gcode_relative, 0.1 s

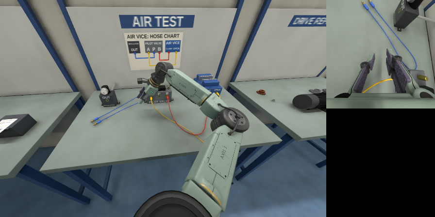R 759 260 122, 1 60 -80, 91 33 26, 30. Base. Head 11 40. Camera 239 16 512, 75 15 -64, 20 -98 0

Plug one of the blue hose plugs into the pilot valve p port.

G91 G1 X-7.5 Y20.0 Z-2.4 A0.2 B0.0 C4.2 S29.8
